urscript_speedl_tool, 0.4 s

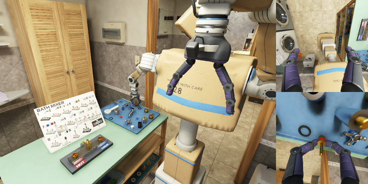R -13 727 1342, 7 98 19, -93 0 37, 17, tips 0 -18 145, 0 16 145. L 147 164 336, -1 100 -1, -77 0 63, 126, tips 0 75 146, 0 -74 147. Base. Camera 759, 0 40 91, 100 -1 0

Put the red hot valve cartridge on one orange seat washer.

speedl(in_tool([0.029, 0.009, -0.128, -0.03, 0.00, -0.15]), a=5) # right
rq_move(249) # right
set_thumb([0.000, 0.000, 0.000]) # right
set_index([0.000, 0.000, 0.000]) # right
speedl(in_tool([-0.001, 0.000, 0.000, 0.00, 0.00, 0.00]), a=5) # left
rq_move(0) # left
set_thumb([0.000, 0.000, 0.000]) # left
set_index([0.000, 0.000, 0.000]) # left
set_base([0.000, 0.000, 0.000])
